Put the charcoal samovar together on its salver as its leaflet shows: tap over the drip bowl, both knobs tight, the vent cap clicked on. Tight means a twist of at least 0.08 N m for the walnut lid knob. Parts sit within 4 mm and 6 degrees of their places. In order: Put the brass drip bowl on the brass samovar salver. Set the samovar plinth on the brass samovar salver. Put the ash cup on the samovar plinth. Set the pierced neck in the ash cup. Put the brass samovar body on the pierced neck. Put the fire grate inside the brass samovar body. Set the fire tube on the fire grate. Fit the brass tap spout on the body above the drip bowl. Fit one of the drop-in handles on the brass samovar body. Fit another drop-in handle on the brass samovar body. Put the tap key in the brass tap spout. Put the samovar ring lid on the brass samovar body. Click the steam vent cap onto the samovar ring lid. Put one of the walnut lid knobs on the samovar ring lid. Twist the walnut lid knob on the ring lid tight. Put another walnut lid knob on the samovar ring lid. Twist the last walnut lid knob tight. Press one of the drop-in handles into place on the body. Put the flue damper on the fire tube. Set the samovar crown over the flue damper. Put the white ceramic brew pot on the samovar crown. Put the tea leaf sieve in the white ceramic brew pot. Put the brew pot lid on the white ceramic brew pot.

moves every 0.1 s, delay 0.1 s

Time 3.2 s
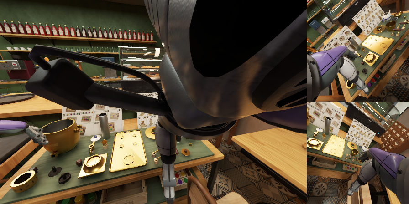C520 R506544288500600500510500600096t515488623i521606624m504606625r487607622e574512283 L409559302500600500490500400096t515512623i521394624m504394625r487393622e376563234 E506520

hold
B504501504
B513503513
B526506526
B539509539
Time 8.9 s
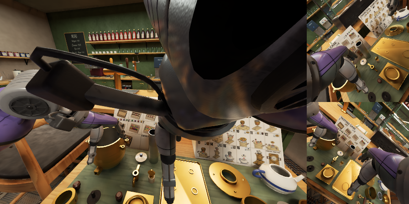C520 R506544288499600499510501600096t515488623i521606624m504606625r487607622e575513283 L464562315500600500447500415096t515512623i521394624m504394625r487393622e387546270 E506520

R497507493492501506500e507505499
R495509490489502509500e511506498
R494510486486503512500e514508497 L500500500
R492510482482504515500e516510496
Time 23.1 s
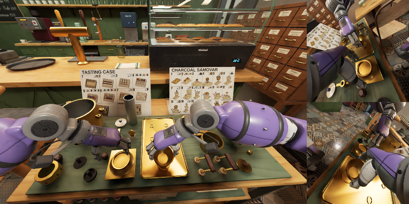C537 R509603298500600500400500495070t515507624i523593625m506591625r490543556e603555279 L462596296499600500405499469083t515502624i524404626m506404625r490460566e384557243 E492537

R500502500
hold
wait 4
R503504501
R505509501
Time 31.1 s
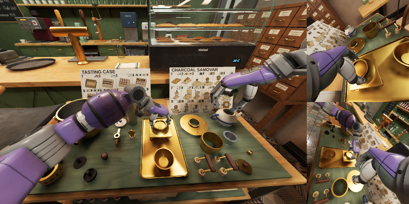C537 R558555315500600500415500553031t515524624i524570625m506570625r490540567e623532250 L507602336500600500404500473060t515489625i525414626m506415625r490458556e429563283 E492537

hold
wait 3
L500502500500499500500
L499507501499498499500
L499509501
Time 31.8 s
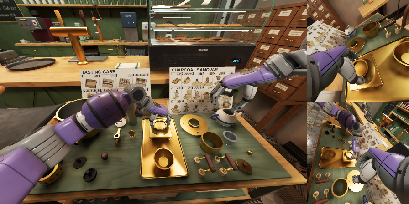C537 R558555315500600500415500553031t515524624i524570625m506570625r490540567e623532250 L507603336500600500404500472060t515489625i525414626m506415625r490458556e429564283 E492537

L500508500500499500500
hold
hold
hold
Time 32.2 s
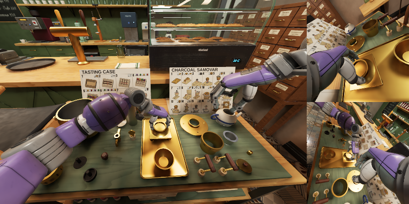C537 R558555315500600500415500553031t515524624i524570625m506570625r490540567e623532250 L507606337501600500404500471060t515490625i525414625m506415625r490458556e429565282 E492537

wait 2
L500502500t502481498i498510500m500510499
Lt501500500i500501500m500501500
Lt500501500i500499500m500499500
Lt500501500i500498500m500498500
Lt500501500i500498500m500498500
Lt500502500i500497500m500497500
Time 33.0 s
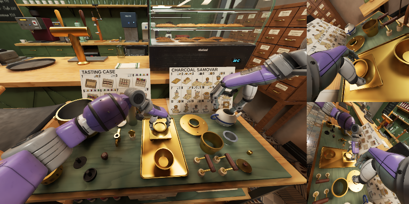C537 R558555315500600500415500553031t515524624i524570625m506570625r490540567e623532250 L507606337500600499404500471066t515493625i525411625m506412625r490458556e429565282 E492537

Lt500510499i500492500m500491500r500501504
Lt500509500i499492500r500501505
Lt500505500i499496500m501495500r500501505
Li499501500m501501500r500501505
L500495500i500503500r500501505
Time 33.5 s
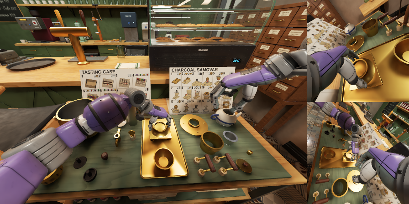C537 R558555315500600500415500553031t515524624i524570625m506570625r490540567e623532250 L507606337500600499404500471082t515501625i524404626m506404625r490459561e429565282 E492537

L500487500i500503500m500502500
L500481500t500499500
L500481500
L500486500
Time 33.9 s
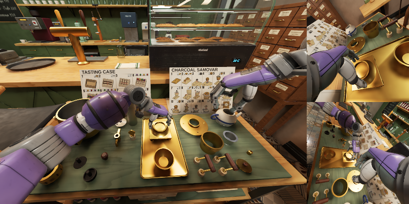C537 R558555315500600500415500553031t515524624i524570625m506570625r490540567e623532250 L507601337500600499404500471078t515500625i524407626m506406625r490460566e429562283 E492537

L500492500
hold
hold
hold
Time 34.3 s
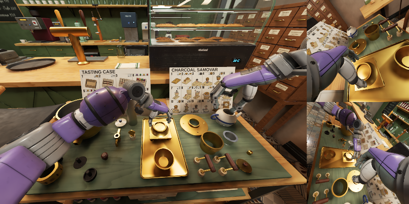C537 R558555315500600500415500553031t515524624i524570625m506570625r490540567e623532250 L507598336500600499404500471078t515500625i524407626m506406625r490460566e429561283 E492537

L498488499t500495500i500505500m500505500
L493477495t500490500i500511500m500511500
L480475486t500489500i500511500m500512500
L467484476t500489500i500511500m500512500e463495486
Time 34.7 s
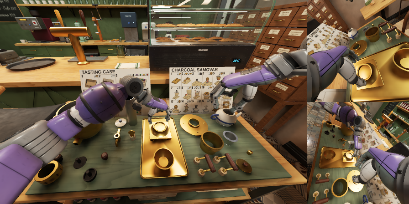C537 R558555315499600500415500553031t515524624i524570625m506570625r490540567e623532250 L503591334500600500404500471060t515491625i524416626m506416625r490460566e425559283 E492537

L458495470t500490500i500512500m500512500e455500477
L456504468t500490500i500512500m500512500e455504471
L454509467t500491500i500506500m500505500
L455510467t500496500i500505500m500505500
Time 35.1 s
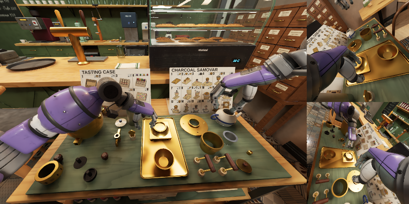C537 R558555315499600500415500553031t515524624i524570625m506570625r490540567e623532250 L486591321500600500404500470035t515479625i524429626m506429625r490460566e406560271 E492537

L454510466t500493499i499506499m500505499r500500499
L454510466499499500500t500499500i500502500m500502500r500500501
L454511466t500495499i500503499m500503499r501500500
L455510468t500499500i500498500m500499500r500500501
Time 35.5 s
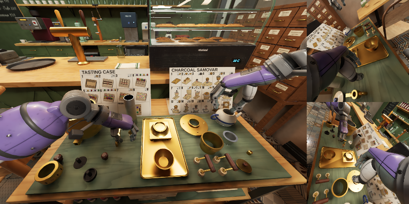C537 R558555315499600500415500553031t515524624i524570625m506570625r490540567e623532250 L467595308500600500405500470027t515475624i524433625m506432625r490460566e390560253 E492537

L454510467i500499500
L455509467500500500500e472479448
L455509467e476473448
L457509468
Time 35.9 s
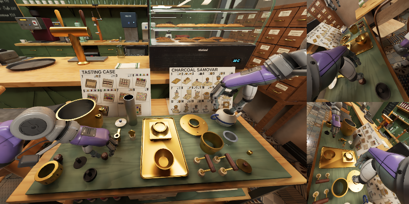C537 R558555315499600500415500553031t515524624i524570625m506570625r490540567e623532250 L448598294500600501405501469027t515474624i524432625m506432625r490460566e378552231 E492537

L466507475
L475506482
L486503491
hold
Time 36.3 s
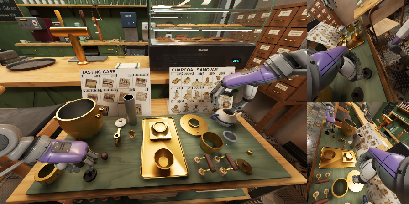C537 R558555315499600500415500553031t515524624i524570625m506570625r490540567e623532250 L437601286501600500405501470027t515474624i524432625m506432625r490460566e375544219 E492537

hold
hold
hold
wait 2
L501510500
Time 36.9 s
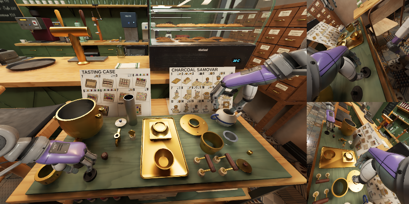C537 R558555315500600500415500553031t515524624i524570625m506570625r490540567e623532250 L437601286500600500405500470027t515474624i524432625m506432625r490460566e375544219 E492537

L501519500
L501522500
L500520500
L500512500
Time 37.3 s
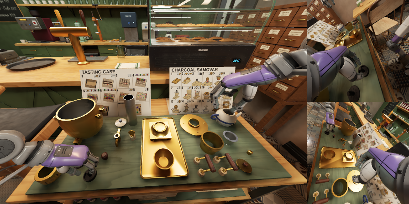C537 R558555315500600500415500553031t515524624i524570625m506570625r490540567e623532250 L437608286500600500405500470027t515474624i524432625m506432625r490460566e376547220 E492537

L500505499
hold
L500500500
hold
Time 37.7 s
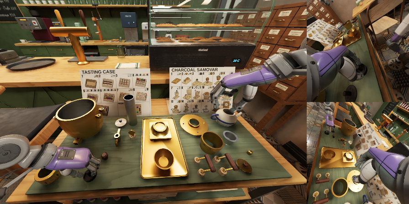C537 R558555315500600500415500553031t515524624i524570625m506570625r490540567e623532250 L437610286500600500405500470027t515474624i524432625m506432625r490460566e376547220 E492537

hold
Lt500496500i500504500m500504500
hold
Lt499496500i500504500m500504500
Lt499496500i500504500m500504500
Li500504500m500504500
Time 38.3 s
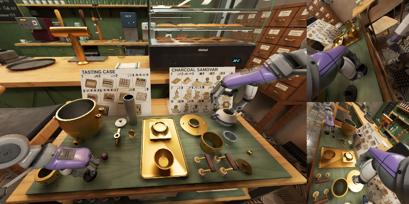C537 R558555315500600500415500553031t515524624i524570625m506570625r490540567e623532250 L437610286500600500405500470019t515470624i524436625m506436625r490460566e376548220 E492537

Lt500496500i500505500m500504500
Lt500496500i500505500m500505500
Lt500496500i500505500m500505500
Lt500496500i500505500m500505500
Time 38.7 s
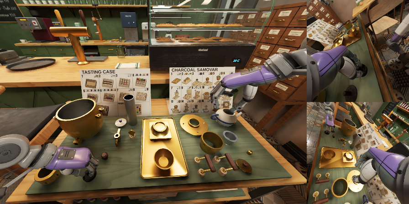C537 R558555315500600500415500553031t515524624i524570625m506570625r490540567e623532250 L437610286500600500405500470009t515465624i524442626m506442625r490460566e376548220 E492537

Lt500496500i500502500m500505500
Lt500498499i499502499m500501499
Lt501493497i499504498m500502498r500500498
Lt501488495i498507497m499504497r500500497
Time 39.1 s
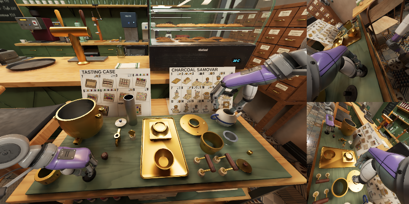C537 R558555315500600500415500553031t515524624i524570625m506570625r490540567e623532250 L437610286500600500405500470005t515464625i524443626m506444625r490460566e376548220 E492537

Lt501490497i499505498
L500499500i499505498r500500497
L500497500i499506498r500500497
L500492500
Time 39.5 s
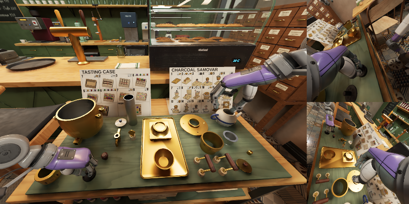C537 R558555315500600500415500553031t515524624i524570625m506570625r490540567e623532250 L437610286500600500405500470003t515462624i524444625m506445624r490460563e376547220 E492537

L500485500r500500497
L503476502t501491497i498507498
L508466505r500499497
L518465513t502490497i498508498
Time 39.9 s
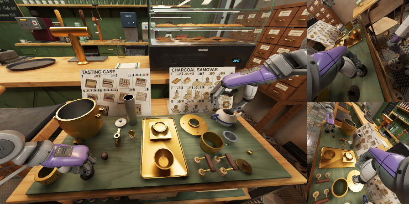C537 R558555315500600500415500553031t515524624i524570625m506570625r490540567e623532250 L438602286500600500405500469002t515462624i524444626m506446624r490460559e375546221 E492537

L531473523t502488496i498509497m500504499r500499498
L540484530r500499498e515523550
L545491533t502487496i498509496m500505498e522523556
L546493533r500499499e526519555
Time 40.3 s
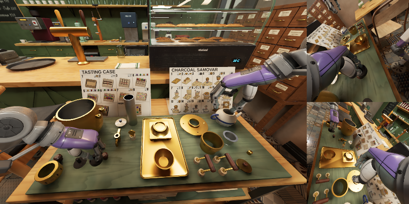C537 R558555315500600500415500553031t515524624i524570625m506570625r490540567e623532250 L451592296500600500405500470002t514462624i524444626m506446625r490458556e381554239 E492537

L547494533e530516553
L545495533e533511550
L546495533
L546495533
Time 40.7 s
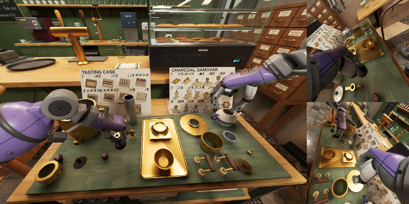C537 R558555315500600500415500553031t515524624i524570625m506570625r490540567e623532250 L470590310500600499405500470002t515462624i524444625m506446625r490458556e395559260 E492537

L546495533
L545495533
L546495533
L545498533
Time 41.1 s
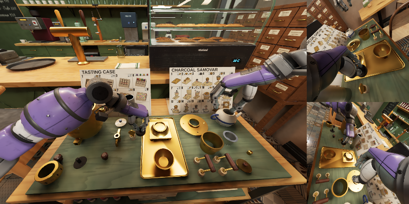C537 R558555315500600500415500553031t515524624i524570625m506570625r490540567e623532250 L489588324500600499405500470002t515462624i524444625m506446625r490457556e413559276 E492537

L543502532
L534509525e535496517
L520517515
L507518507501499500500
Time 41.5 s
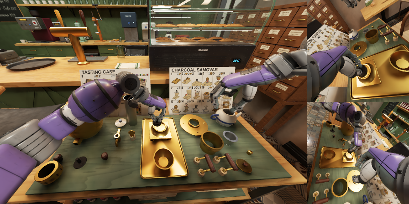C537 R558555315500600500415500553031t515524624i524570625m506570625r490540567e623532250 L505590335500600499405500470002t515462624i524444625m506446625r490457556e428558284 E492537

L501511502
hold
hold
hold
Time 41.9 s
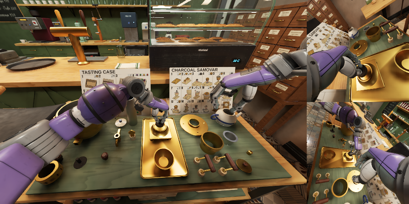C537 R558555315500600500415500553031t515524624i524570625m506570625r490540567e623532250 L507594336500600500405500469002t515462624i524444625m506446625r490457556e428560284 E492537

hold
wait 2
L500505500500500499500
L500509500499500498500
L499511500499500498500
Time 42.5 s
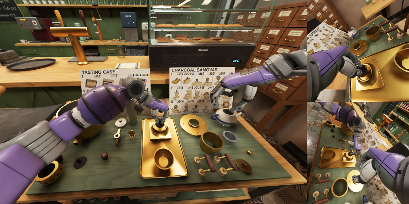C537 R558555315500600500415500553031t515524624i524570625m506570625r490540567e623532250 L507596336501600499405501469002t515462624i524444625m506446625r490457556e428561283 E492537

L500510500
L500509500
L500508500
L500506500
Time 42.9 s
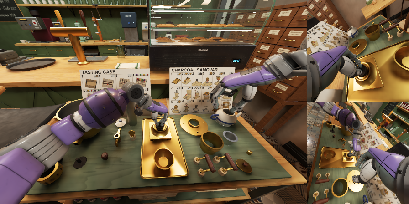C537 R558555315500600500415500553031t515524624i524570625m506570625r490540567e623532250 L506600336502600499405502469002t515462624i524444625m506446625r490457556e428563282 E492537

hold
Li498510497m500503499r500499500
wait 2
Lt501494498i498505498m500502499
Lt501500500i500499500m500500499r500501500
Lt500501500i500498500m500499500
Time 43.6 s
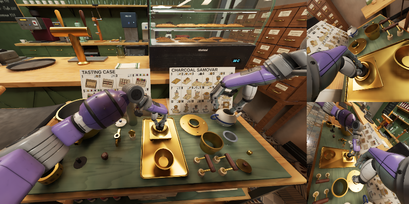C537 R558555315500600500415500553031t515524624i524570625m506570625r490540567e623532250 L507600336502600499405502469003t514463624i524444626m506446624r490457556e428563282 E492537

Lt500501500i500498500m500498500
Lt500502499i500498499m500498500
Lt500503500i500497500m500497500
Lt500508500i500491499m500490500r500501504
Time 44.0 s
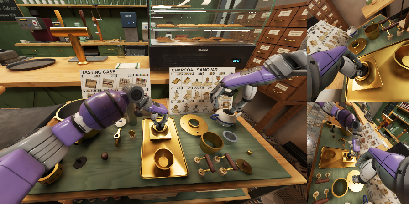C537 R558555315500600500415500553031t515524624i524570625m506570625r490540567e623532250 L506601336502600499405502469008t515465624i525441625m506443624r490458556e428563282 E492537

Li499493500m500491501r500502506
Lm501494501r500502507
Lr500501506
L500495500
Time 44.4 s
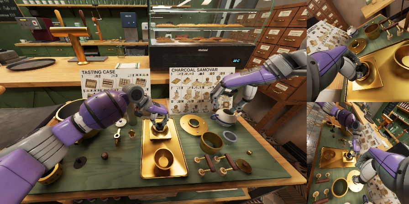C537 R558555315500600500415500553031t515524624i524570625m506570625r490540567e623532250 L507600336502600499405502469022t514472624i524434625m506435625r490460563e428563282 E492537

L500487500
L500482500r500500501
L500481500r500500501
L500485500
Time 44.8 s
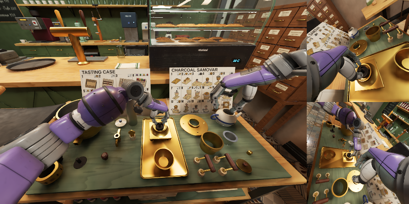C537 R558555315500600500415500553031t515524624i524570625m506570625r490540567e623532250 L506594336502600499405502469023t515472624i524434625m507435625r490460566e428561283 E492537

hold
hold
L500500500
hold
L498493499t500506500i500494500m500494500
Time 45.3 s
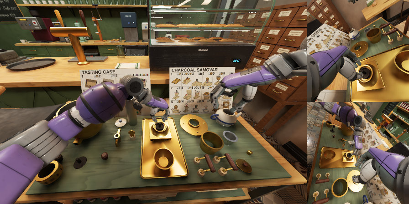C537 R558555315500600500415500553031t515524624i524570625m506570625r490540567e623532250 L507592336502600499405502469023t515472624i524434625m507435625r490460566e428560284 E492537

L495480498t500512500i500489500m500488500
L484475493500497500500t501516500i500484500m500483500
L468479485500494500500t501518500i500483500m500482500
L454491478500492500500t500518500i500483500m500483500e453498478
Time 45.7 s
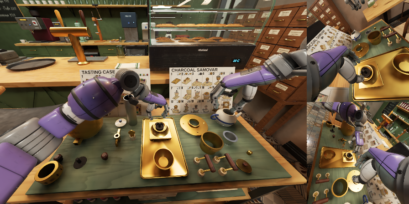C537 R558555315499600500415500553031t515524624i524570625m506570625r490540567e623532250 L500584333502600499406502465055t515488624i524418626m507418626r490460566e421557282 E492537

L447501475500491500500t500515500i500486500m500486500
L446508474500490501500
L446509475499490501500
L447509475499491501500
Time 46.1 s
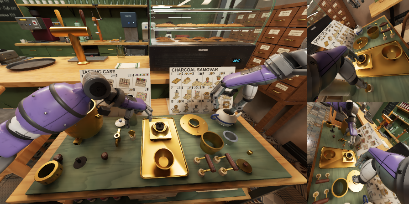C537 R558555315499600500415499553031t515524624i524570625m506570625r490540567e623532250 L478586323502600501412502452084t515503624i524404626m507404626r490460566e401558267 E492537

L447509475499491500500
L447510475499491500500
L446510475499491501500e465487447
L446509475500491501500
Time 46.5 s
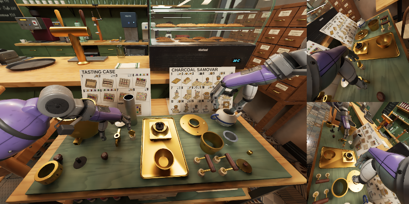C537 R558555315499600500415500553031t515524624i524570625m506570625r490540567e623532250 L456589312501600500419501441084t515503624i524404626m507404626r490460566e385556247 E492537

L445509475500490501500
L446510474499490500500
L447509475499490500500
L446509475499491500500
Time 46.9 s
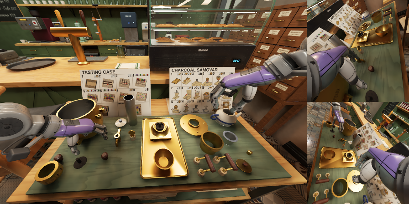C537 R558555315499600500415500553031t515524624i524570625m506570625r490540567e623532250 L434593302501600500428501430084t515503624i524404626m507404625r490460566e376546223 E492537

L447509475500491501500
L447509476500491501500
L447509475499490500500
L454508478499491500500
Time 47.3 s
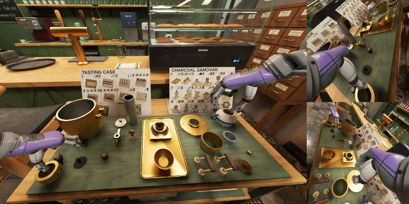C537 R558555315499600500415500553031t515524624i524570625m506570625r490540567e623532250 L412597291501600500438501422084t515503624i524404626m507404625r490460566e375530205 E492537

L464506483500493501500e505482481
L476504489500496501500
hold
hold
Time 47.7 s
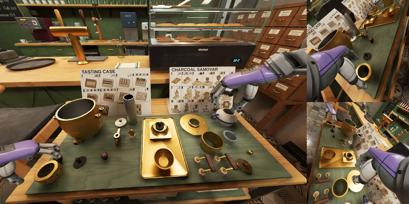C537 R558555315500600500415500553031t515524624i524570625m506570625r490540567e623532250 L401598286500600500443500418084t515503624i524404626m507404625r490460566e376524199 E492537

hold
L500500500
hold
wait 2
L501510500
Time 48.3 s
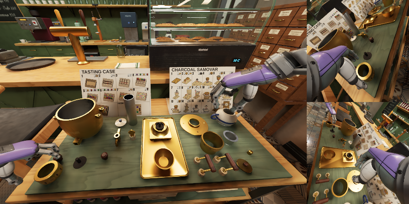C537 R558555315500600500415500553031t515524624i524570625m506570625r490540567e623532250 L401598286500600500443500418084t515503624i524404626m507404625r490460566e376524199 E492537

L501520500
L501525500
L500522500
L500513500500500500500
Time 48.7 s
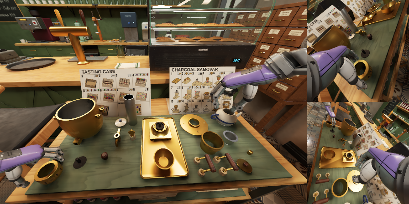C537 R558555315500600500415500553031t515524624i524570625m506570625r490540567e623532250 L401607286500600500443500418084t515503624i524404626m507404625r490460566e375527202 E492537

hold
hold
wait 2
Lt500494500i500505500m500505500
Lt500488500i500510500m500511500
